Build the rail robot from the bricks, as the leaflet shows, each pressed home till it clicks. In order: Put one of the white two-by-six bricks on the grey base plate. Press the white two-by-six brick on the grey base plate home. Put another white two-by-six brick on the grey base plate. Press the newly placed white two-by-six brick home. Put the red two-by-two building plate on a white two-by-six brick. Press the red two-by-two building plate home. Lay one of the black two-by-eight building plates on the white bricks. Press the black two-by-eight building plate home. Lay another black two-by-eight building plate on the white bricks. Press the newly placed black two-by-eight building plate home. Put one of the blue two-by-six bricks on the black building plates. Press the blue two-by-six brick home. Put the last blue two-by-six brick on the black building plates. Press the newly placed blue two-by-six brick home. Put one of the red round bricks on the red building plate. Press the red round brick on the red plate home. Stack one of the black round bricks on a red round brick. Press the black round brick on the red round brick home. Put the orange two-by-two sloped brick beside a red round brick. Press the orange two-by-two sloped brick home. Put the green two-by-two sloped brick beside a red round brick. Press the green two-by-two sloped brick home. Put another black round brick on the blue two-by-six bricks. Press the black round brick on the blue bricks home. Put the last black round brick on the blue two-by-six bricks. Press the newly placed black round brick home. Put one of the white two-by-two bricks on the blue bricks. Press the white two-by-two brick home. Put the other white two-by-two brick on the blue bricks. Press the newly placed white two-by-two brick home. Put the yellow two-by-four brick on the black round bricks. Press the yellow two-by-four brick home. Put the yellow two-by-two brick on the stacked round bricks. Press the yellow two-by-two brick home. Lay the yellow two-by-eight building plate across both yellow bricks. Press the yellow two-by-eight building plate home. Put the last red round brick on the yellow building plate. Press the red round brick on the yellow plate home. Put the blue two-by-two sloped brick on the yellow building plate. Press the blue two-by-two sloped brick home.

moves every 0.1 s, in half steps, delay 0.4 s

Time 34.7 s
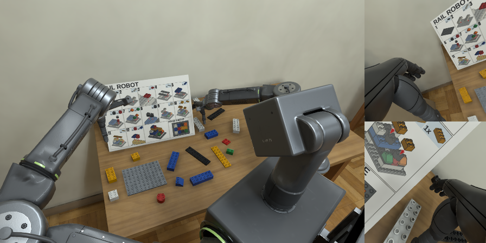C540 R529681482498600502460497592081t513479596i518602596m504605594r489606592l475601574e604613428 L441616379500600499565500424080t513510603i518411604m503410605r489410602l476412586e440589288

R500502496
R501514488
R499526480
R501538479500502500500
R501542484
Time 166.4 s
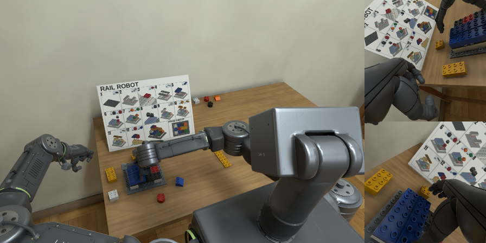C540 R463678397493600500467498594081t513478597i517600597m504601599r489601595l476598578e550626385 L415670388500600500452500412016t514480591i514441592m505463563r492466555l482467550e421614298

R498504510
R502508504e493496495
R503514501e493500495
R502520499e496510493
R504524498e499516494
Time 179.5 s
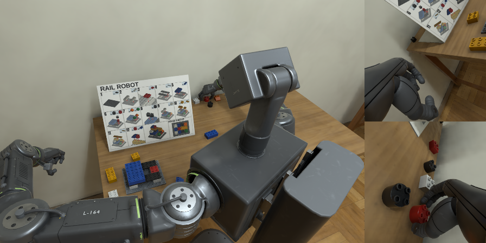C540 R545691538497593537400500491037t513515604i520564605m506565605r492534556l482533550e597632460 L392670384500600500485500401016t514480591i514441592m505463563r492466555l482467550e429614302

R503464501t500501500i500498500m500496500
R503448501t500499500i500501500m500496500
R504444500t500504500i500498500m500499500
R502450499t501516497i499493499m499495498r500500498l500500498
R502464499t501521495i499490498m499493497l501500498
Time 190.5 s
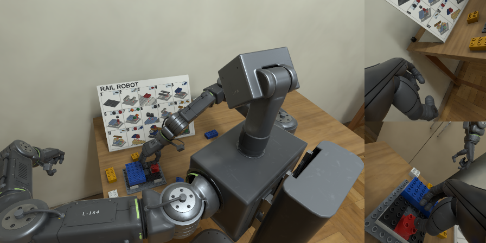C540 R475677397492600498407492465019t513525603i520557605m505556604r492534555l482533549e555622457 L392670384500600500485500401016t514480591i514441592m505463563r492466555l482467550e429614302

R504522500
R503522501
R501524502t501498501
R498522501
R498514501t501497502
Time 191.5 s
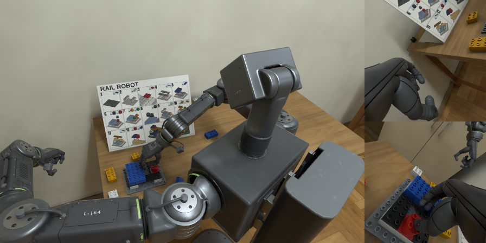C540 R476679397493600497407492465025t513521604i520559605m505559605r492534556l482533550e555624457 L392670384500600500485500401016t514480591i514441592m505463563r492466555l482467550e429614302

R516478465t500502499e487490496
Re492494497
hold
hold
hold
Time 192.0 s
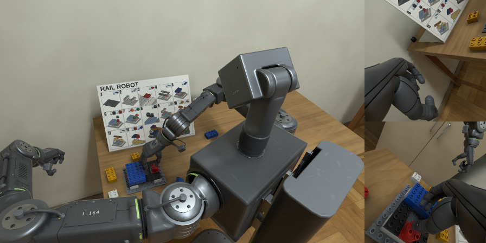C540 R478673392492600497407491465027t513519605i520559605m505559605r492534556l482533550e554622457 L392670384500600500485500401016t514480591i514441592m505463563r492466555l482467550e429614302

hold
R521498519502502499500
R542494544503506496500t500499500i500501500m500501500
R569492579505510493500
R587490606508512489500t500498500i500502500m500502500e616466531
R597488617510514488500e632460526 Le500500504
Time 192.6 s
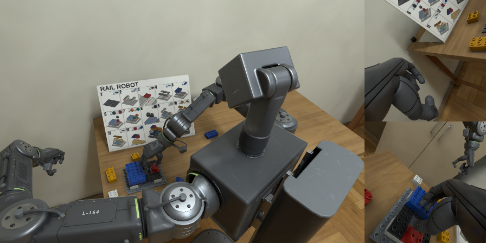C540 R478673391492600497407491465027t513520605i520559605m505559605r492534556l482533550e554621457 L392670384500600500485500401016t514480591i514441592m505463563r492466555l482467550e429614302

R601488617511514486500t500498500i500502500m500502500e638464516
R603486616511516486500e641468505
R605486615511514486500t500498500i500502500m500502500e640474492
R605486615511514486500i500501500e637482483
R605490615509514487500t500498500i500501500m500502500e627490472
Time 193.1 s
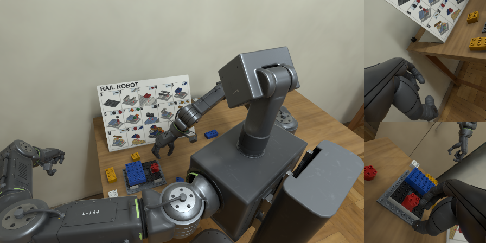C540 R493671410497600502404498472031t513518605i520561606m505561605r492534556l482533550e578615462 L392670384500600500485500401016t514480591i514441592m505463563r492466555l482467550e429614302

R605490620509516487500i500501500
R608492625511516486500t500498500i500502500m500502500
R606492626511516486500
R605492624511514486500t500498500i500502500
R607490623511514486500m500501500
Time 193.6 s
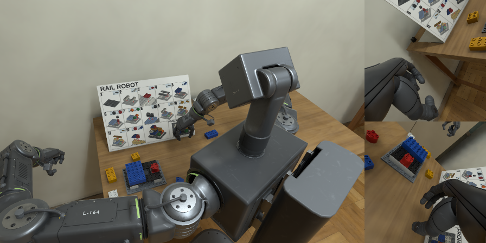C540 R514669434507599509402508482035t513516605i520563606m505563606r492534556l482533550e607612459 L392670384500600500485500401016t514480591i514441592m505463563r492466555l482467550e429614302

R609488622511514486500t500498500i500502500m500502500
R609488624511516486500
R609488624511516486500t500498500i500502500
R610488626511516486500
R609486627512514487500t500498500m500502500
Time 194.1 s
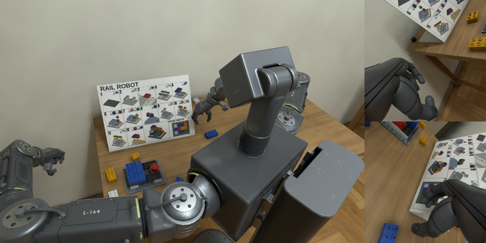C540 R536667461517598514402518494039t513513605i520565606m505565606r492534556l482533550e626614449 L392670384500600500485500401016t514480591i514441592m505463563r492466555l482467550e429614302

R607488623512514487500i500501500
R602488623513514487500t500498500i500502500m500502500
R583496629512512489500
R553502632514508493500
R487512612513498504500
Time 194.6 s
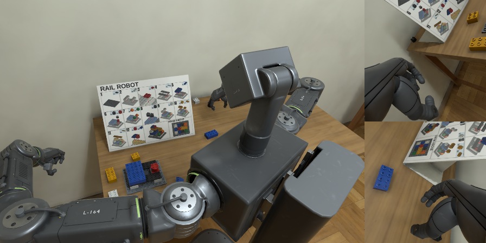C540 R558665487527595518404526506044t512511605i520567606m505568606r492534556l482533550e634616443 L392670384500600500485500401016t514480591i514441592m505463563r492466555l482467550e429614302

R423522583513486513500
R374530557513478521500
R354536540512476523500
R350540531510474524500
R350542526508474525500e395504546
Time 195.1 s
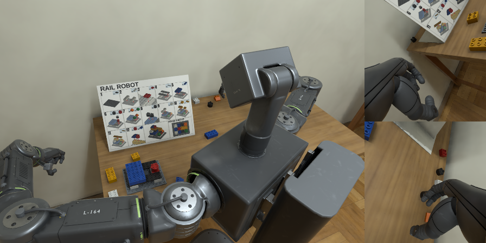C540 R569665513531592524405528513047t512509605i520569606m505569606r492534556l482533550e626615449 L392670384500600500485500401016t514480591i514441592m505463563r492466555l482467550e429614302

R347542525508474525500e382508541
R350538526508476525500
R372532522509478522500
R404524515507484519500
R445516506506490513500
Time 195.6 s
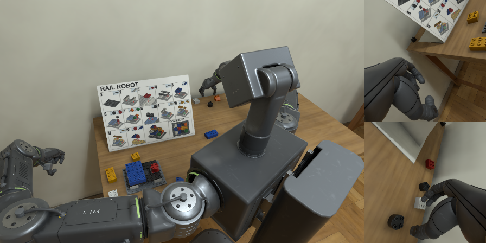C540 R538674521511594532401513497047t512509605i520569606m505569606r492534556l482533550e606617459 L392670384500600500485500401016t514480591i514441592m505463563r492466555l482467550e429614302

hold
hold
hold
R499498498
hold
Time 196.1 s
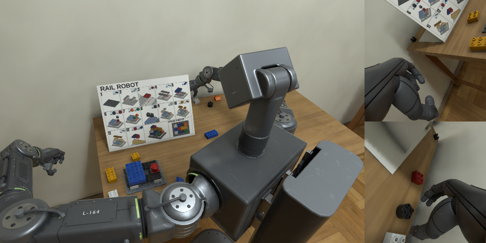C540 R516679525495593536401500485047t512509605i520569606m505569606r492534556l482533550e591623462 L392670384500600500485500401016t514480591i514441592m505463563r492466555l482467550e429614302

hold
hold
R501498497
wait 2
R499512498
R499528498
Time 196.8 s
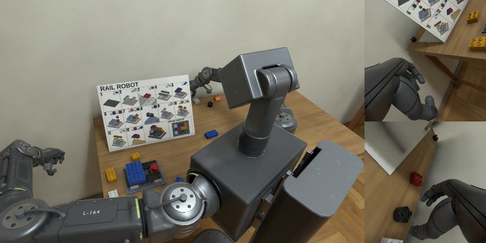C540 R516680525494593537401500484047t512509605i520569606m505569606r492534556l482533550e591623462 L392670384500600500485500401016t514480591i514441592m505463563r492466555l482467550e429614302

R500542500
R502546499
R503544501
R504540500t500503500i500497500m500497500
R502526499t500505500i500495500m500495500
R502516499t500505500m500495500
Rt500505500i500495500m500494500
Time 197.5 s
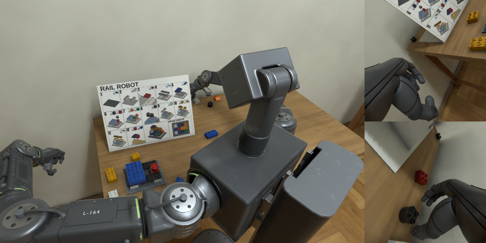C540 R515686525494593537401500484047t512509605i520569606m505569606r492534556l482533550e589627462 L392670384500600500485500401016t514480591i514441592m505463563r492466555l482467550e429614302

Rt500504500i500495500m500494500
Rt500504500i500494500m500494500
R502496499t500505500i500494500m500494500
R504486498t500505500i500494500m500494500
R504474498t500500499i500499500m500494500
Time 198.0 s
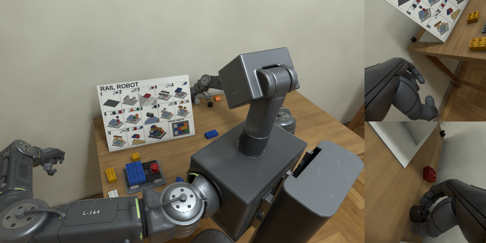C540 R515691525494593537401500484035t512515605i520563606m505562606r492534556l482533550e588629462 L392670384500600500485500401016t514480591i514441592m505463563r492466555l482467550e429614302

R504458498t501507499i500496499m500497499r500500499l500500499
R504446498t502519495i499492497m500494496r500500498l501500498e506470504
R502446499t503528491i498488496m499490494r500500497
R501456497t503528490i498487496m499488495l501500498
R501472497i498486496r500500498l501500498
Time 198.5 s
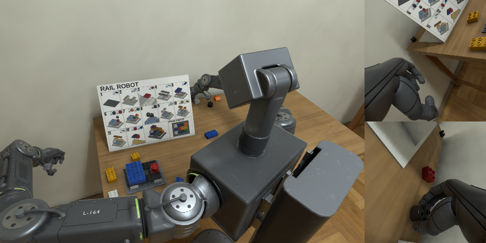C540 R516689526494593537401500484028t512516605i520558606m505555606r492534556l482533550e589628462 L392670384500600500485500401016t514480591i514441592m505463563r492466555l482467550e429614302

Rt502526491i498485496r500500498
Rr500500498l500500498
Rr500500498l500500498
hold
Rr500500498l500500498
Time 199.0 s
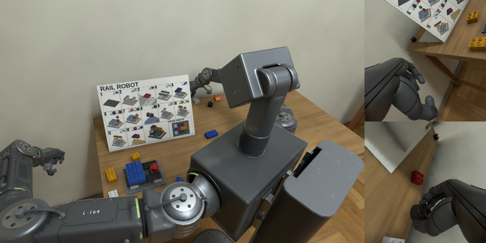C540 R516680526494593537401500484024t513520604i520558605m505556605r492533552l483533547e590623462 L392670384500600500485500401016t514480591i514441592m505463563r492466555l482467550e429614302

R512494487501500497500
R528488470504496494500
R557478444508492489500r500501499l500501499
R586468417511488486500
R603462399514486484500
R610460389515484481500e633470449 Le499500507
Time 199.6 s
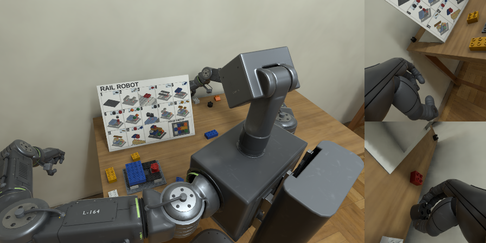C540 R517680525495593537401501484024t513520604i520558606m505556605r492533549l482533544e593622462 L392670384500600500485500401016t514480591i514441592m505463563r492466555l482467550e429614302

R603460381513484478500t502526491r500501499l500501499
R596460371512484471500
R573460360510486462500
R543460353509490451500
R504462352505494444500r499501499
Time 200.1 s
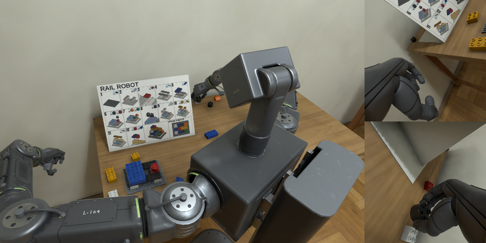C540 R535673507501588547404513476024t513520604i520558606m505556605r492534548l482534543e620616453 L392670384500600500485500401016t514480591i514441592m505463563r492466555l482467550e429614302

R472466355503498443500e425470547
R443466361498500452500e386446562
R421466370495504464500e358418560
R404464380490510480500e347390543
R391464391487514493500e341380522
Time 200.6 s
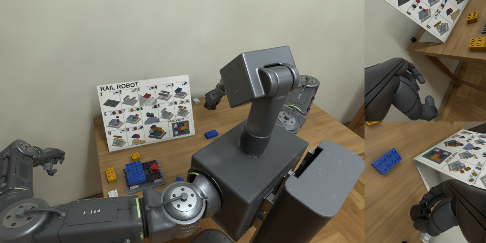C540 R546665478522582554414543470024t512520604i520558606m505555605r492535547l482535543e625614450 L392670384500600500485500401016t514480591i514441592m505463563r492466555l482467550e429614302

R386468398486516503500e350392504
R384474399484514508500e361424496
R385484397483512515500e373456492
R387494391483508524500e384480491
R391508385485504532500e396502494
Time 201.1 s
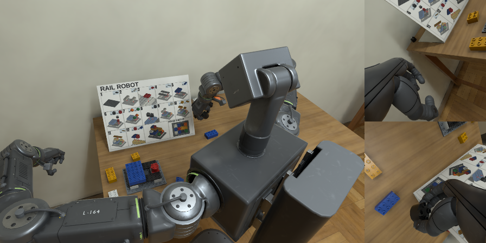C540 R528658453539578548423557472024t512520604i520558606m505555605r491536547l482535543e595593458 L392670384500600500485500401016t514480591i514441592m505463563r492466555l482467550e429614302

R400524382487500540500e407524498
R409540378488496547500e414538498
R417548376488492551500
R424552375489490553500
R425552379489490553500
